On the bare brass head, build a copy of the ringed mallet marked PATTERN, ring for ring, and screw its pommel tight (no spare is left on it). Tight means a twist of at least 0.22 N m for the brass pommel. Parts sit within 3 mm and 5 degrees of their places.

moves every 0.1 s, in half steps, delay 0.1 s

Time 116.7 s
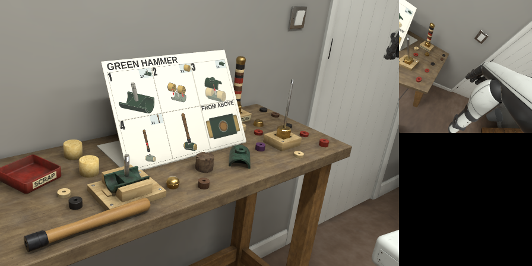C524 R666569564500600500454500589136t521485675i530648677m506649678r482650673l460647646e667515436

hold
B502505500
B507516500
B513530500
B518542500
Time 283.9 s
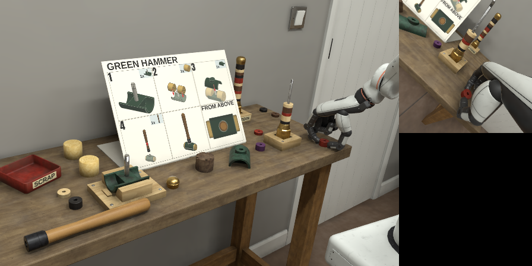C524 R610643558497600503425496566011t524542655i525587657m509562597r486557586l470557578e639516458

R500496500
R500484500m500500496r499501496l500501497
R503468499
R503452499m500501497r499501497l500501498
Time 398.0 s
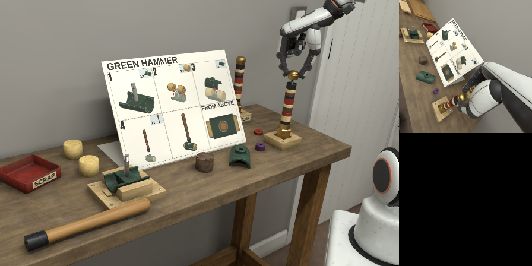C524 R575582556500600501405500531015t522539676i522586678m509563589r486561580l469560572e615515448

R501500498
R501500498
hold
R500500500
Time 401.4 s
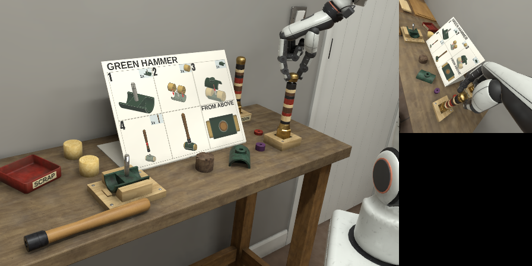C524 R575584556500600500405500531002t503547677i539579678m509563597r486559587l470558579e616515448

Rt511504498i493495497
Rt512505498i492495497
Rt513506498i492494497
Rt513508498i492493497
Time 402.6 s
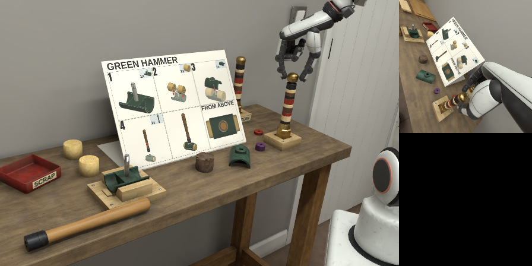C524 R575584556500600500405500531020t517535677i526590679m509563599r486559589l470558580e615515448

Rt485510499i514491499
Rt494509499i506491499
Rt503510500i498491499
Rt508510500i494490498
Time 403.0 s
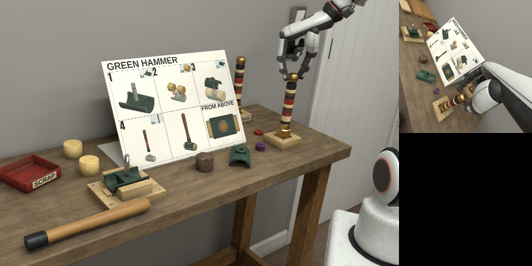C524 R575584556500600500405500531004t501546676i542580678m509563599r486559589l470558580e615515448

Rt509507500i494492498
Ri494493498
Rt510505499i494494497
Rt511505499i493494497
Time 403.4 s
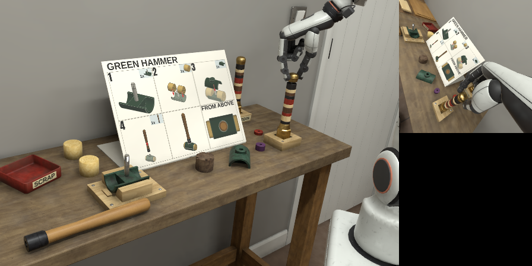C524 R575584556500600500405500531003t503546677i539579679m509563599r486559589l470558580e616515448

Rt513505499i493495497
R500500500t514506498i492494496
Rt514507498i492493497
Rt514508498i493492497
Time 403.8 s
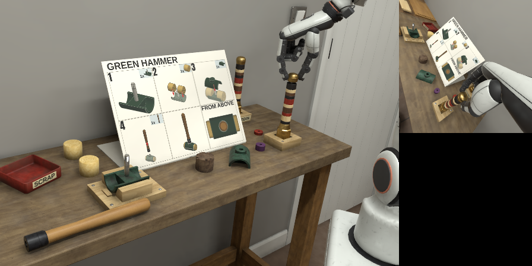C524 R575584556500600500405500531012t511541677i531585679m509563599r486559589l470558580e615515448

Rt512510498i495491497
Rt506500499i496500499
Rt503498499i498502499
Rt501496500i499504500
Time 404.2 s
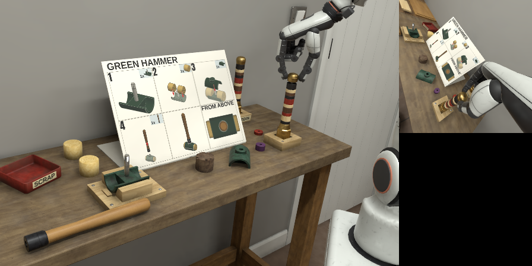C524 R575584556500600500405500531016t521538677i523588678m509563599r486559589l470558580e615515448

Rt497497500i502502500
Rt490500500i510500500
Rt484506500i516495500
Rt483510500i516491500
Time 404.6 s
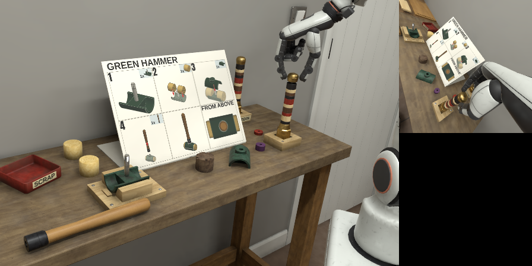C524 R575584556500600500405500531020t514535676i530590678m509563599r486559589l470558580e615515448

Rt490510500i509491500
Rt499509500i500491499
Rt506510499i495490498
Rt508510499i494490497
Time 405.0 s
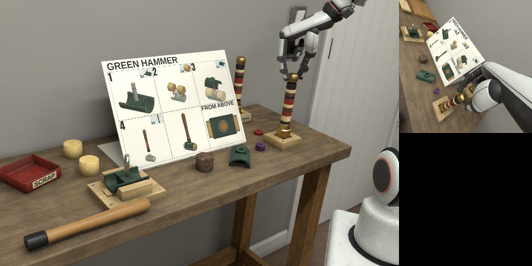C524 R575584556500600500405500531003t502546677i541579678m509563599r486559589l470558580e615515448

Rt509506500i495493498
Rt510505499i495493497
Rt511505499i494494497
Rt512505499i492495497
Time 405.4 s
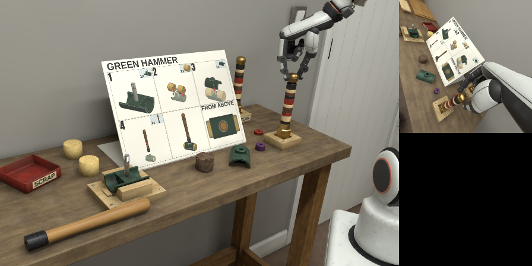C524 R575584556500600500405500531004t504546676i539580679m509563599r486559589l470558580e615515448

Rt513505499i491495497
Rt514506498i491494497
Rt514508498i492492497
Rt512509498i494491497
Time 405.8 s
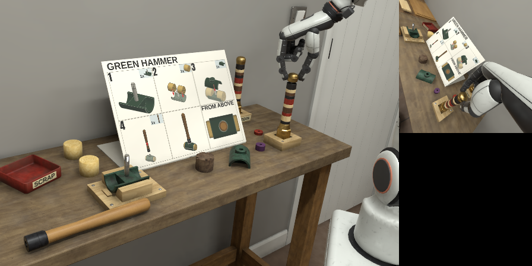C524 R575584556500600500405500531013t513540677i528586679m509563599r486559589l470558580e615515448

Rt510511497
Rt504499499i498501499
Rt502496499i499504499
Rt500496500i501504500
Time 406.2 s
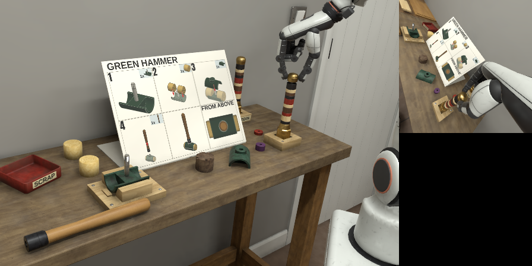C524 R575584556500600500405500531017t521537676i522588678m509563599r486559589l470558580e615515448

Rt493499500i507502500
Rt486503500i514497500
Rt482508500i517492500
Rt486510500i512490500
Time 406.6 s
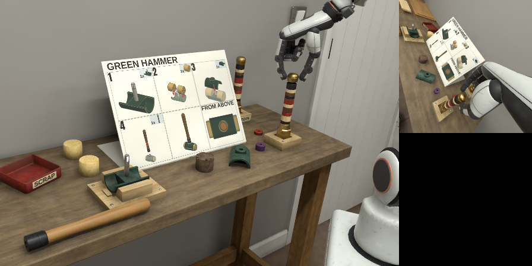C524 R575584556500600500405500531017t510537676i534589678m509563599r486559589l470558580e615515448

Rt495510500i504491499
Rt504510499i497491498
Rt508510499i493490497
Rt509506500i494492498
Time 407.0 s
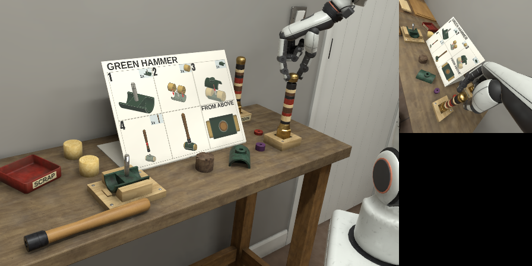C524 R575584556500600500405500531002t502547676i541579678m509563599r486559589l470558580e615515448

Rt510505500i495493498
Rt511505500i495494498
Rt512505499i493494497
Rt513505499i492495497
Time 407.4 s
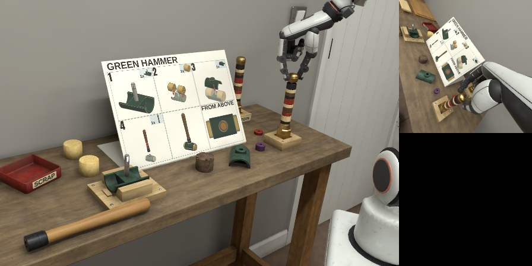C524 R575584556500600500405500531005t505545677i538581679m509563599r486559589l470558580e615515448

Rt514506498i491494496
Rt514507498i492493497
Rt513509498i493491497
Rt511510497i495490497
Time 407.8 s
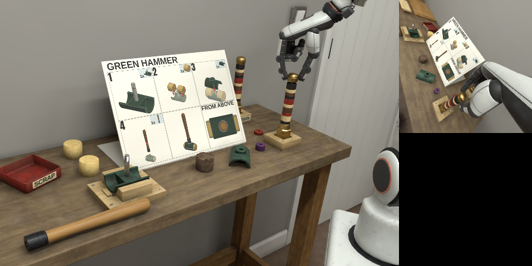C524 R575584556500600500405500531014t515539677i527586679m509563599r486559589l470558580e615515448

Rt505500499i497500499
Rt502497499i499503499
Rt501496500i500504500
Rt496498500i504502500
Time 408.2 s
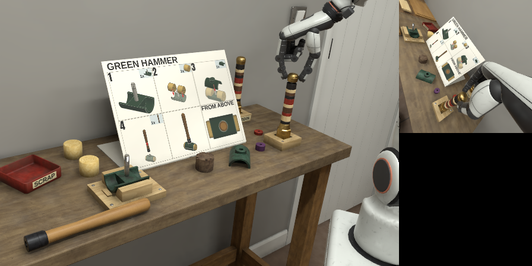C524 R575584556500600500405500531018t521536676i522589678m509563599r486559589l470558580e615515448

Rt488501500i511499500
Rt483507500i517494500
Rt484510500i516491500
Rt492510500i508491500
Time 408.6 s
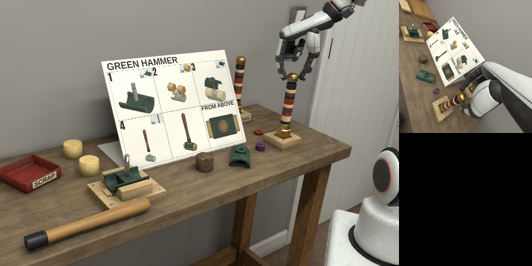C524 R575584556500600500405500531014t506539676i538587679m509563599r486559589l470558580e615515448

Rt501509500i499491499
Rt507510499i493490497
Rt508510499i493490497
Rt509506500i495493498
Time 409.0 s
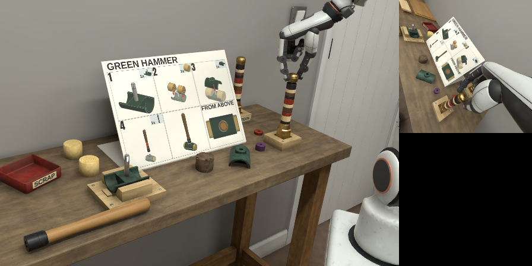C524 R575584556500600500405500531003t502547676i540579678m509563599r486559589l470558580e615515448

Rt510505500i495493498
Rt512505499i494494497
Rt513505499i492494497
Rt514505498i492494496
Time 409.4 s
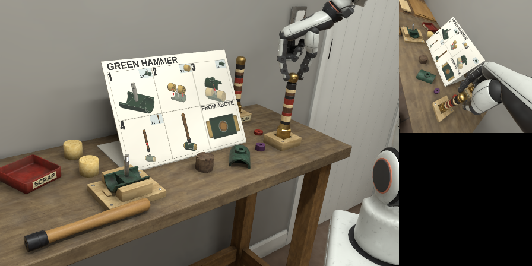C524 R575584556500600501405500531007t506544677i537582679m509563599r486559589l470558580e615515448

Rt514506498i491493496
Rt513508498i492492497
Rt512510498i494491497
hold
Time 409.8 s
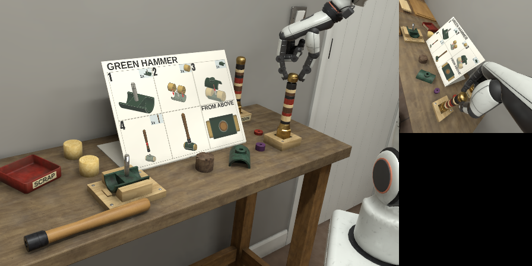C524 R575584556500600500405500531014t517539677i525587679m509563599r486559589l470558580e615515448

Rt503498499i498501499
Rt501496499i499504499
Rt499496500i502504500
Rt492499500i509501500
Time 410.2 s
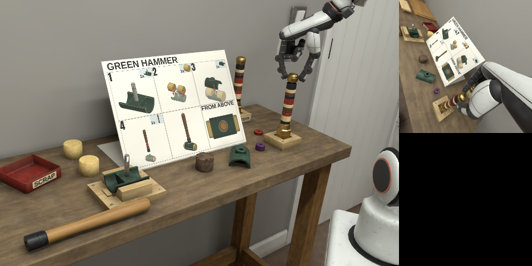C524 R575584556500600500405500531019t521536676i522590678m509563599r486559589l470558580e615515448

Rt484504500i515496500
Rt482509500i516491500
Rt488510500i510491500
Rt498510500i503491499
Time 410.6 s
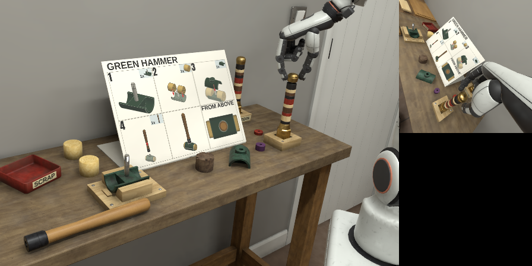C524 R575584556500600500405500531011t503541677i540584678m509563599r486559589l470558580e615515448

Rt505510499i496490498
Rt509510499i494490498
Rt509506500i494493498
Rt509505500
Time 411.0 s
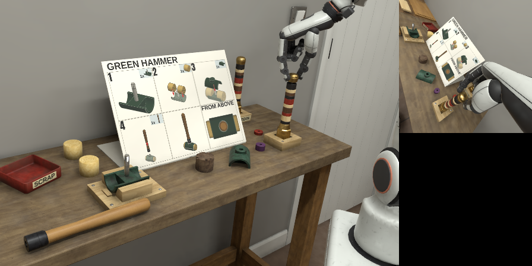C524 R575584556500600500405500531002t503547676i540579679m509563599r486559589l470558580e615515448

Rt511505499i494494497
Rt512505499i493494497
Rt514505499i492495497
Rt514506498i491494497
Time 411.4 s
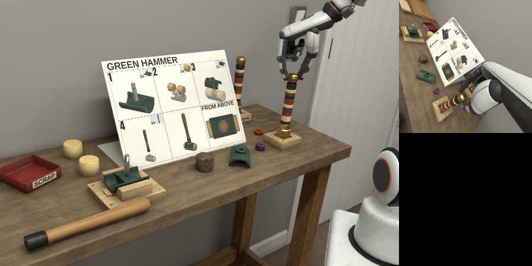C524 R575584556500600500405500531008t507543677i535583679m509563599r486559589l470558580e615515448

Rt514508498i492493497
Rt513509498i494491497
Ri496490497
Rt505500499i497500499
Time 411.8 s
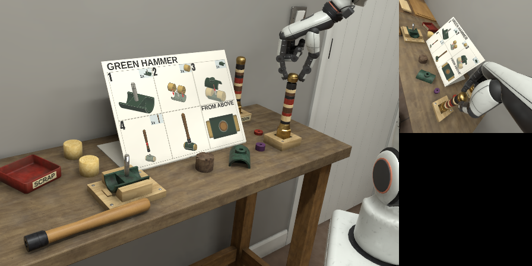C524 R575584556500600500405500531015t518539677i524587679m509563599r486559589l470558580e615515448

Rt502497499i498503499
Rt500496499i500504499
Rt495498500i506502500
Rt487502500i513498500
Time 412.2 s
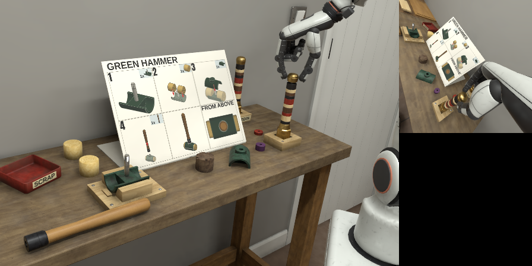C524 R575584556500600500405500531020t521535676i523590678m509563599r486559589l470558580e615515448

Rt483508500i517493500
Rt485510500i514491500
Rt494509500i506491500
Rt502509500i497490499
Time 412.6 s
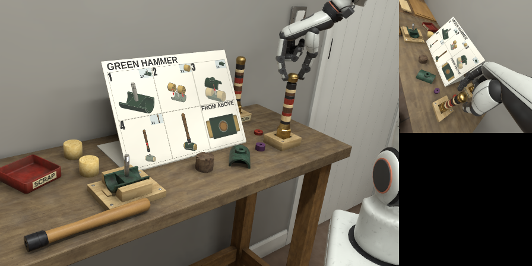C524 R575584556500600500405500531008t501543676i543583678m509563599r486559589l470558580e615515448

Rt507510499i493489497
Rt509507500
Rt509506500i495493498
Rt510505499i494494497
Rt511505499i493494497
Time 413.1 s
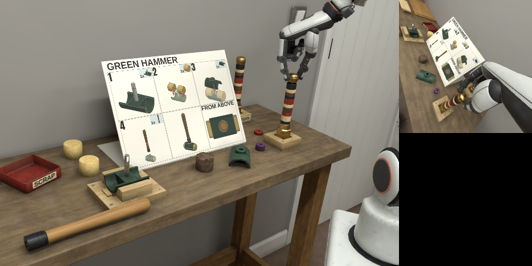C524 R575584556500600501405500531003t503546677i540579679m509563599r486559589l470558580e615515448

Rt513505498i492494496
Rt514506499i492494497
Rt514507498i492493497
Rt514508498i493492497
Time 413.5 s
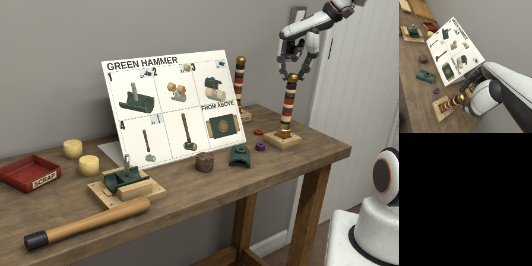C524 R575584556500600501405500531011t510541676i532585679m509563599r486559589l470558580e615515448

Ri495491497
Rt506500499i496500499
Rt503498500i498502500
Rt501496500i499504500
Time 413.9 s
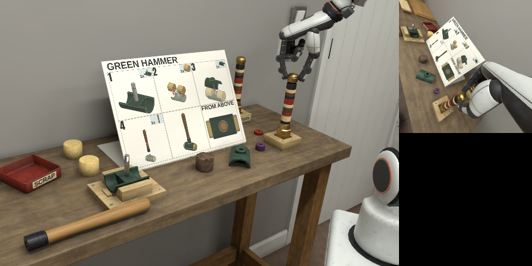C524 R575584556500600500405500531015t520538677i523587679m509563599r486559589l470558580e615515448

R501500498t497497500i503503500
Rt490500500i510500500
Rt484505500i516495500
Rt483510500i516491500
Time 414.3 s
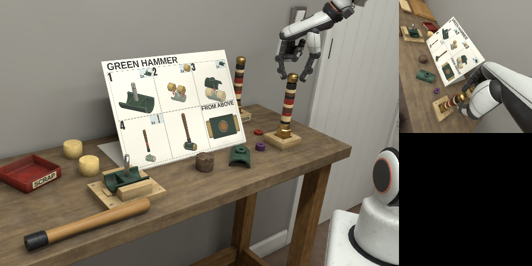C524 R575584556500600500405500531020t517535677i527591679m509563599r486559589l470558580e615515448

Rt490510499i509491499
Rt499510499i500491498
Rt506510500i495490498
Rt508509500i494490498
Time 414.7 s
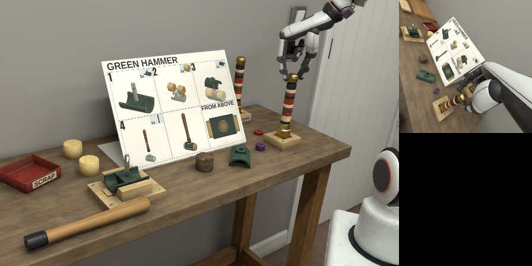C524 R575584556500600500405500531004t501546676i542580678m509563599r486559589l470558580e615515448

Rt509506500i495493498
Rt510505499i495493497
Rt511504499i494494497
Rt512505499i492495497
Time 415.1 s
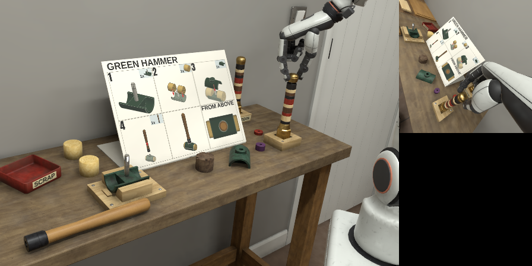C524 R575584556500600501405500531003t504546677i539579679m509563599r486559589l470558580e615515448

Rt513505499i491495497
Rt514506498i491494497
Rt514508498i493492497
Rt512509498i494491497
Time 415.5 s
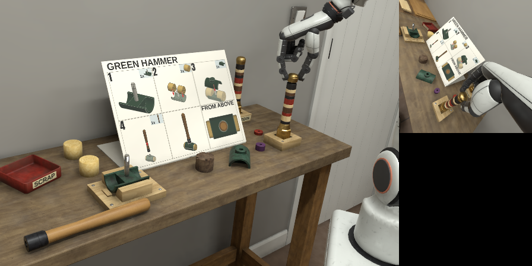C524 R575585556500600500405500531012t511541677i530585679m509563599r486559589l470558580e615515448

Rt510511498
Rt504499499i497501499
Rt502496499i499504499
Rt500496499i501503499
